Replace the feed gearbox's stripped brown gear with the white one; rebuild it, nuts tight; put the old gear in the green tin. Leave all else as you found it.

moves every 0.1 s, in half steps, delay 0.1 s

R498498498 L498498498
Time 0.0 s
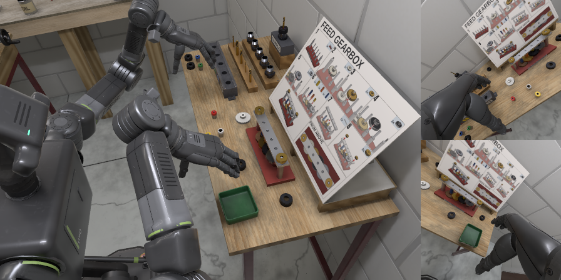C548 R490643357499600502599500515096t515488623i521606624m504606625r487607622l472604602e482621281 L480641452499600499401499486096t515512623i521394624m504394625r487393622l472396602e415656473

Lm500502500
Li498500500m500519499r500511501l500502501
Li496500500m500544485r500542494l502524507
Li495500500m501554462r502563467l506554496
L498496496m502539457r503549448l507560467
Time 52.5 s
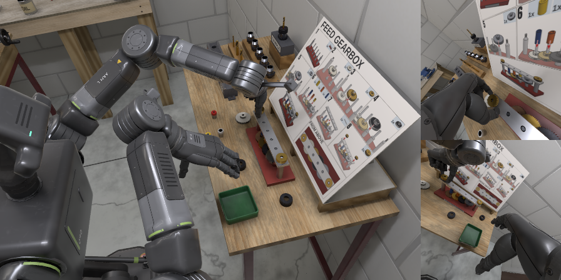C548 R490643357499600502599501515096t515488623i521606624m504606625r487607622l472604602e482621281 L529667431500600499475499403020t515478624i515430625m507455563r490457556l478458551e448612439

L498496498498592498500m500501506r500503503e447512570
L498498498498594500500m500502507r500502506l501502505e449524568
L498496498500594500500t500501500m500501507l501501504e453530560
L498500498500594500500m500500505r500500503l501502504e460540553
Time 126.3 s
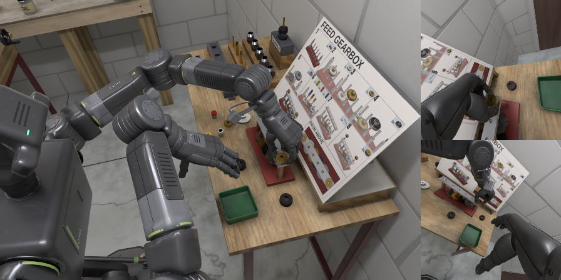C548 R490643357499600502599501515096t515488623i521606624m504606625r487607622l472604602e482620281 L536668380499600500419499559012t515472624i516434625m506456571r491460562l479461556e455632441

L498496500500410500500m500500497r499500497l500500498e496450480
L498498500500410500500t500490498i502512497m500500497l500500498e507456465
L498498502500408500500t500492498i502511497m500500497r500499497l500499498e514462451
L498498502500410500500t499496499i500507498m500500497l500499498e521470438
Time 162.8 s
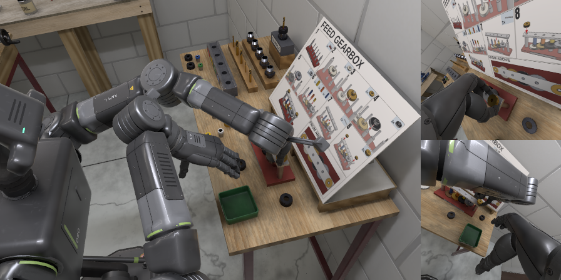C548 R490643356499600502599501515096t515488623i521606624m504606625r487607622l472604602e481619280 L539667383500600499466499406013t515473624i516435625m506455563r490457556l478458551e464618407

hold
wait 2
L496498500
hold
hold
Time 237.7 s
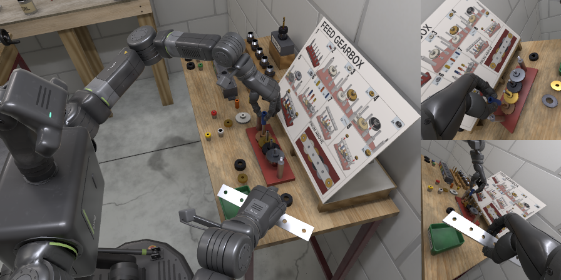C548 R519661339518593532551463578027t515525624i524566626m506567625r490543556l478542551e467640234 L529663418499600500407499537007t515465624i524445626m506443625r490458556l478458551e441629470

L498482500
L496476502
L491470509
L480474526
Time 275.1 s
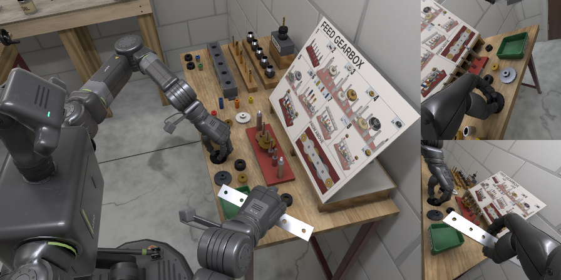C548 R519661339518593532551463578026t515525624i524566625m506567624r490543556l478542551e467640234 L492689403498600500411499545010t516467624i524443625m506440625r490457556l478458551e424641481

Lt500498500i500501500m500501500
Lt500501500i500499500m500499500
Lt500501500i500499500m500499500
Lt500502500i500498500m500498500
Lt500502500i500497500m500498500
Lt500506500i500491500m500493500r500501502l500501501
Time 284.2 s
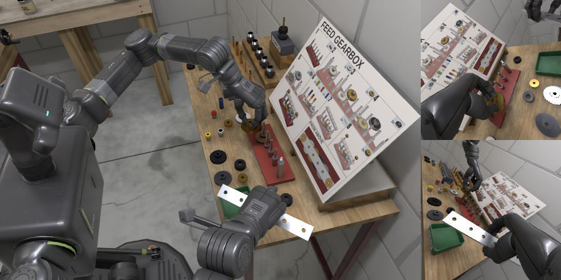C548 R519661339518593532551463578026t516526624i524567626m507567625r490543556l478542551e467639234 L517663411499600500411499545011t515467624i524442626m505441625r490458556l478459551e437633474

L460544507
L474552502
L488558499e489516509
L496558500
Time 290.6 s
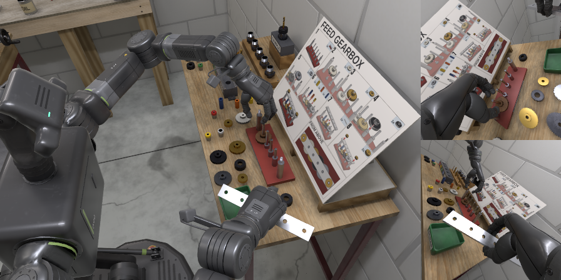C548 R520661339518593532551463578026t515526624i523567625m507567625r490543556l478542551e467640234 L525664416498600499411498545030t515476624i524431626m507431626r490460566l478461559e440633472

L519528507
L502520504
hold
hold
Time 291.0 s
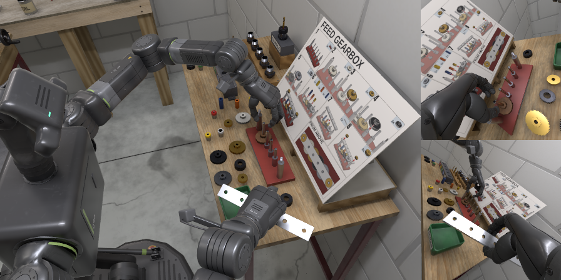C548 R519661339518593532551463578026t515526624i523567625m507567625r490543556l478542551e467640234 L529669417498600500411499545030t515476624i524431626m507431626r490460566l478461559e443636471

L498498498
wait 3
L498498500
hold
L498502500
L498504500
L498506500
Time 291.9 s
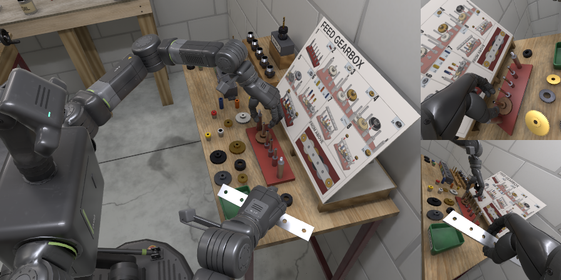C548 R519661339518593532551463578026t515526624i523567625m507567625r490543556l478542551e467640234 L529670417499600500411499545030t515476624i524431626m507431626r490460566l478461559e442637471

L498508500
L498508500
L496508500e498498502
L496510500
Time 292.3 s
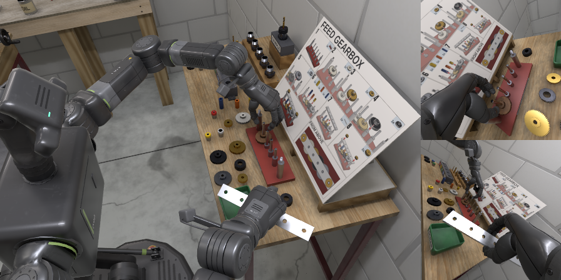C548 R519661339518593532551463578026t515526624i523567625m507567625r490543556l478542551e467640234 L529672417498600500411499545030t515476624i524431626m507431626r490460566l478461559e442638471

L498510500
L498508500
L496510500
L496510498
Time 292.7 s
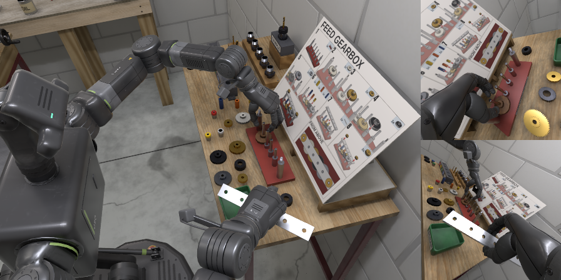C548 R520661339518593532551463578026t515526624i523567625m507567625r490543556l478542551e467640234 L529674417499600500411499545030t515476624i524431626m507431626r490460566l478461559e442638472

L498510498
L498510498
L498510498
L498510500
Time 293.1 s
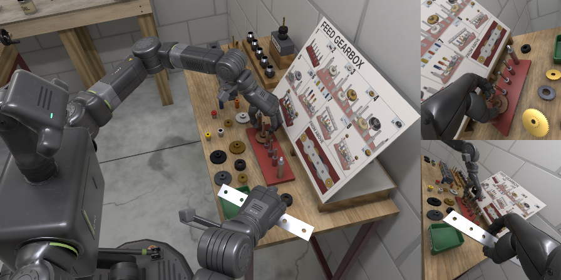C548 R519661339518593532551463578026t515526624i523567625m507567625r490543556l478542551e467640234 L529677417498600500411499545030t515476624i524431626m507431626r490460566l478461559e442639472

L498510500
L498510500
L498508500
L498508500
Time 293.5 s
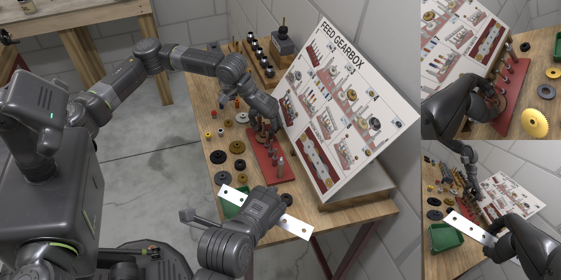C548 R519661339518593532551463578026t515526624i523567625m507567625r490543556l478542551e467640234 L529680417498600500411499545030t515476624i524431626m507431626r490460566l478461559e442640472

L498508500
Rm499488495 L498510500
L498510500
L498508500
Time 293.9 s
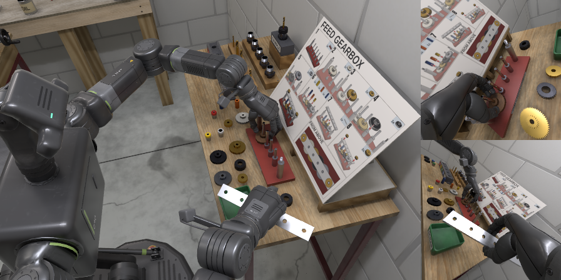C548 R519661339518593532551463578026t515526624i523567625m507567625r490543556l478542551e467640234 L529682417499600500411499545030t515476624i524431626m507431626r490460566l478461559e442641472

L498506500
L498504500
hold
hold
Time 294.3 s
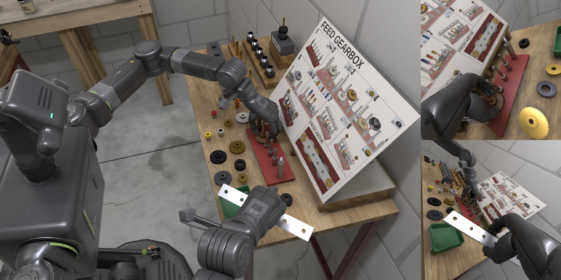C548 R519661339518593532551463578026t515526624i523567625m506567625r490543556l478542551e467640234 L529684417498600500411499545030t515476624i524431626m507431626r490460566l478461559e441642472

L498498500
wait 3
Lt500496500i500505500m499505500
L500496500t500495500i500506500m500506500
Lt500499500i500506500m500506500
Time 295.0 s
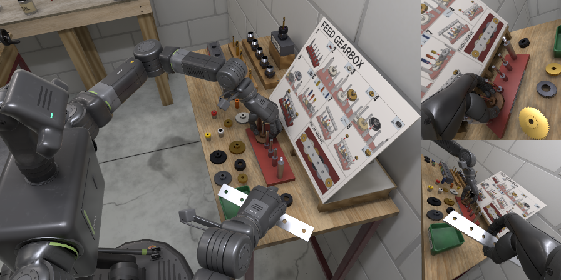C548 R519661339518593532551463578026t515526624i523567625m506567625r490543556l478542551e467640234 L529684417499600500411499545028t515475625i524432626m506432626r490460566l478461559e441642473

Li500506500m500506500
Li500506500m500506500
Li500506500m500506500
Li500506500m500501500
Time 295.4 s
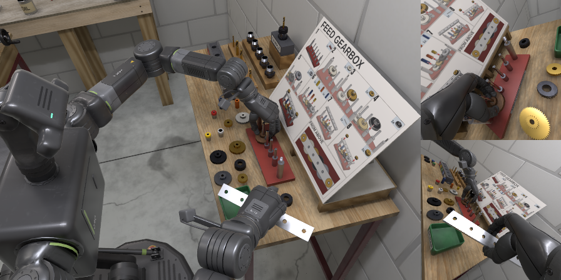C548 R520661339518593532551463578026t515526624i523567625m506567625r490543556l478542551e467640234 L529684417498600500411499545019t515474625i524440626m506440626r490460566l478461559e442642472

Lt500498500i500504500m500502499
Lt501492498i499504498m500505497r500500499
L496498502t501487497i499505497m499507497r500500497l501500498
Lt501486496i498507496m499508496
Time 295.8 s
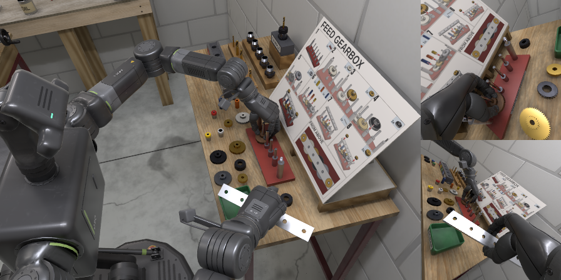C548 R520661339518593532551463578026t515526624i523567625m506567625r490543556l478542551e467640234 L529684417499600500411499545016t515473625i524444626m507441626r490460566l478461559e442642472

Lm499508497r500500497l501499497
Lm500509496r500500497
Li499508498r500500497l500500498
L496490502r500500497l500500498
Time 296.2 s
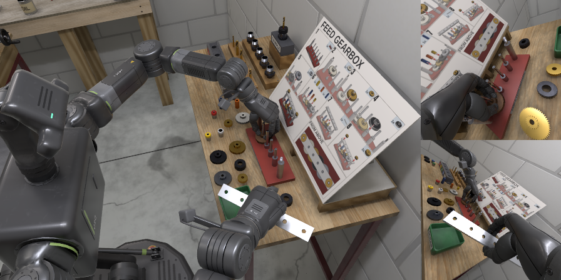C548 R519661339518593532551463578026t515526624i523567625m506567625r490543556l478542551e467640234 L529684417499600500411499545011t516469624i523444625m506442626r490460562l479460556e442642472

L496486502
L496482500t500489497r500499497l500499498
L496480500
L496478500i498507497l500499498
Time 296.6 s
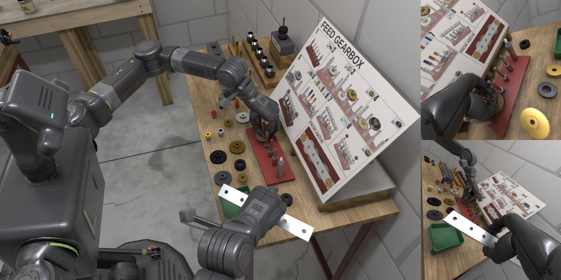C548 R520661339518593532551463578026t515526624i523567625m506567625r490543556l478542551e467640234 L529682417499600500411499545011t515469624i524445626m507442626r490459559l479460554e442641472

L496478500m499510496r499499499l500499498
L496478500
L496476500e502486496
L498476500r500499499e502484496
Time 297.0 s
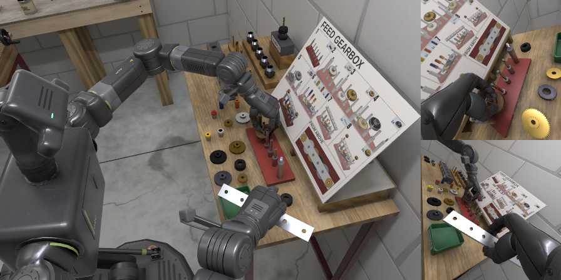C548 R520661339518593532551463578026t515526624i523567625m506567625r490543556l478542551e467640234 L529678417499600500411499545011t515469624i524445625m507442626r490458557l478459551e442640472

L498474500
L498478500
L498474500
L496472502
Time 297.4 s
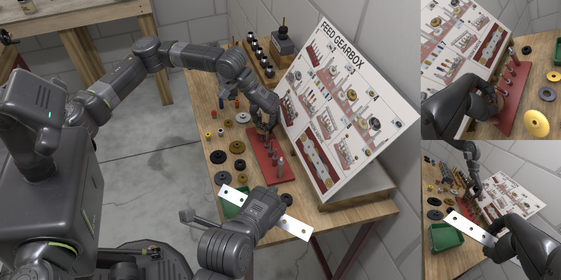C548 R519661339518593532551463578026t515526624i523567625m506567625r490543556l478542551e467640234 L529674417498600500411499545011t515469624i524445625m507442626r490458556l478459551e442637471

L496472502
L496474502
L496474502
L496474502
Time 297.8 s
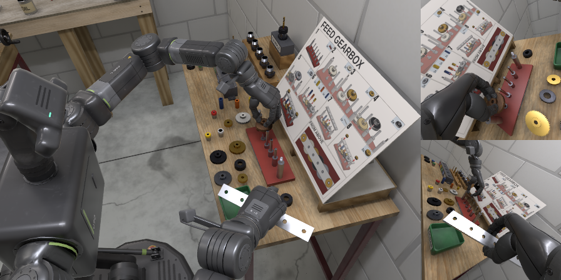C548 R520661339518593532551463578026t515526624i523567625m506567625r490543556l478542551e467640234 L529669417499600500411499545011t515469624i524445625m507442626r490458556l478459551e442636471

L496474500
L498480500t501488496i499505498
L498482500
L498480500
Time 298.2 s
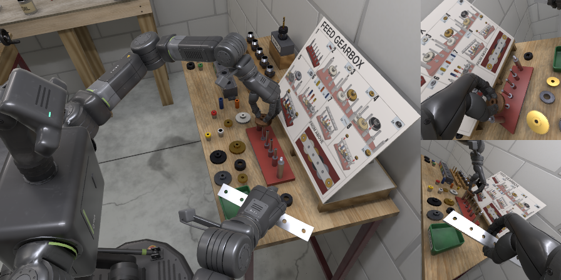C548 R519661339518593532551463578026t515526624i523567625m506567625r490543556l478542551e467640234 L529664417499600500411499545011t515470624i524446625m507443626r490458556l478459551e443634471

L490476503
Rt502524493i500488497 L475480510
L459488519
L450496526
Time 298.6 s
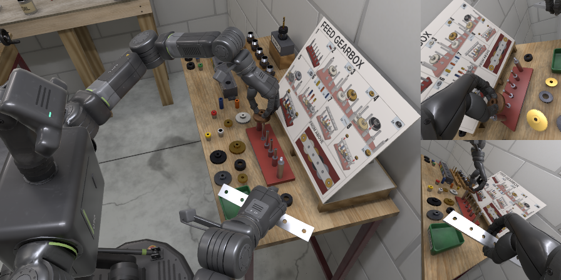C548 R520661339518593532551463578026t515526624i524567625m506567625r490543556l478542551e467640234 L527661418499600500411499545011t515470624i524446625m507443626r490458556l478459551e441633471

L444500529
L444504527e448504530
L442506527
L440504527
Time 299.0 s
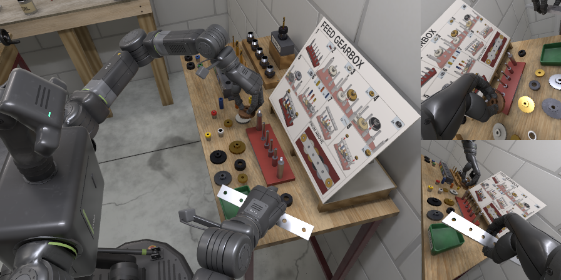C548 R519661339518593532551463578027t515525624i525566626m507567625r490543556l478542551e467640234 L516661424499600500411499545011t515470624i524446625m507443626r490458556l478459551e431634478

L440506529
L442506529
L442506529
L442506529
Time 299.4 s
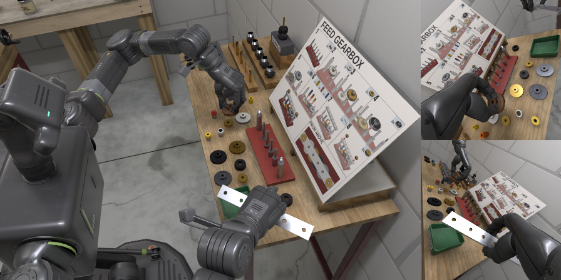C548 R519661339518593532551463578027t515525624i525566626m507567625r490543556l478542551e467640234 L503663429499600500411499545011t515470624i524446625m507443626r490458556l478459551e418637483

L442508527
L442512525
L446520524
L457532519
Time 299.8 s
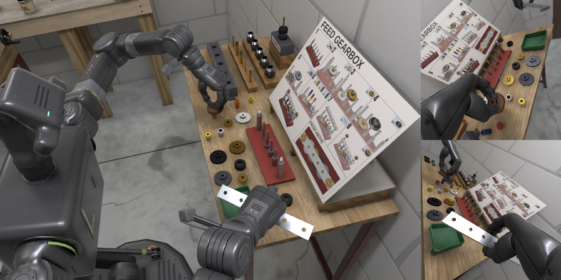C548 R519661339518593532551463578027t515525624i525566626m507567625r490543556l478542551e467640234 L491665435499600500411499545011t515470624i524446625m507443626r490458556l478459551e405640486

L469546513
L482554505t501487497i499503499m499509495
L494554500
L498552498
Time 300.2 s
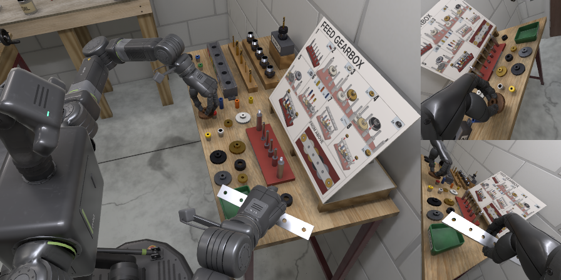C548 R519661339518593532551463578027t515525624i525566626m507567625r490543556l478542551e467640235 L484674438499600500411499545011t515470624i524445625m507443625r490458556l478459551e395643487

L498544498
Rt503525492i498488497 L498534498
L498524498
L498516498
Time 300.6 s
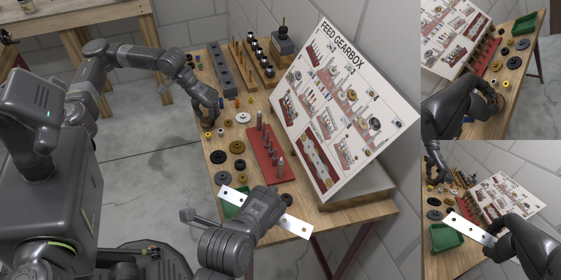C548 R519661339518593532551463578026t515525624i525566626m507567625r490543556l478542551e467640235 L484685438498600500411499545011t516470624i524445625m506444625r490458556l478459551e394645487

L498508498
L498502498t499487496i499504499
hold
hold
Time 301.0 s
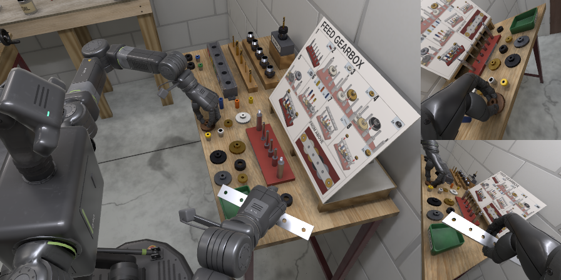C548 R519661339518593532551463578026t515525624i525566626m507567624r490543556l478542551e467640235 L484687438498600500411499545011t516470624i524445625m506444625r490458556l478459551e394645487

hold
L498498498
L498500498
L498502500
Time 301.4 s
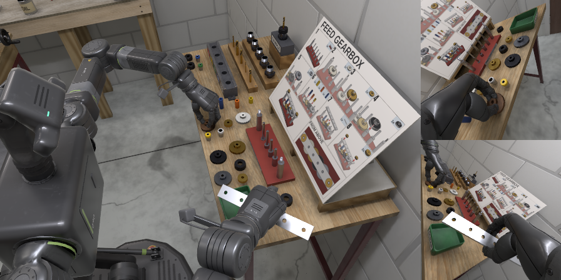C548 R519661339518593532551463578026t515525624i525566626m507567624r490543556l478542551e467640235 L484687438499600500411499545011t516470624i524445625m506443625r490458556l478459551e394645487

hold
L500500500
L500500498
L498502498
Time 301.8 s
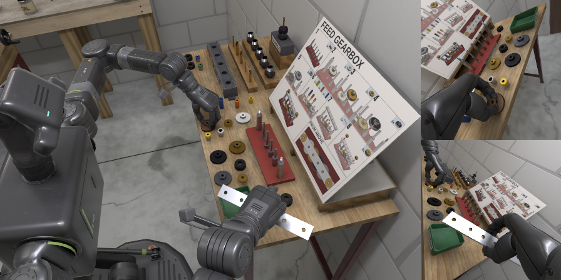C548 R519661339518593532551463578026t515525624i525566626m507567624r490543556l478542551e467640235 L484688438499600500411499545011t516470624i524445625m506443625r490458556l478459551e393645487

L498502498
L498502500
hold
L498496500t498487496
Rt504525492m499489496
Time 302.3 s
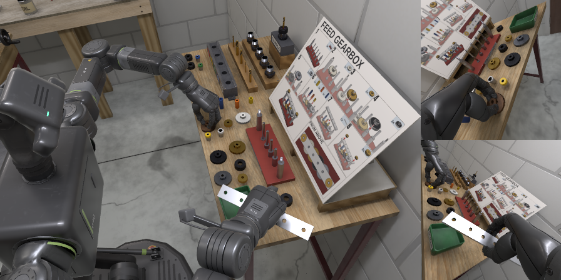C548 R519661339518593532551463578026t515525624i525566626m507567624r490543556l478542551e467640235 L484689438499600500411499545011t515470624i524445625m506443625r490458556l478459551e394645487

L498498498
L498498498
hold
hold
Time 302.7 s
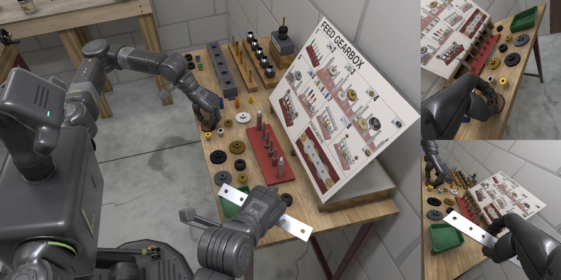C548 R519661339518593532551463578027t517525624i525567626m506567624r490543556l478542551e467640235 L484689438499600500411499545011t514470624i524445625m506443625r490458556l478459551e394645487

Lt500493498i500501499m500505498
Rt502525492i497487496 Lt500499500i500501500m500501500
Lt500501500i500499500m500499500
Lt500501500i500498500m500498500
Lt500502500i500497500
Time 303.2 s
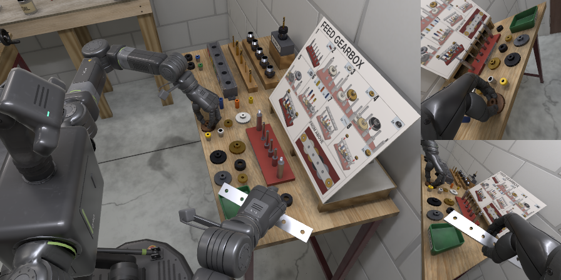C548 R519661339518593532551463578026t517525624i523567626m506566624r490543556l478542551e467640235 L484689438499600500411499545013t514471624i524445625m507442626r490458556l478459551e394645487

Lt500502500i500497500m500497500
Lt500508500i500488500m500490500r500500503l500500502
Lt501506500i500488500r500501504l500501503
Lt501502500r500503504l501502506
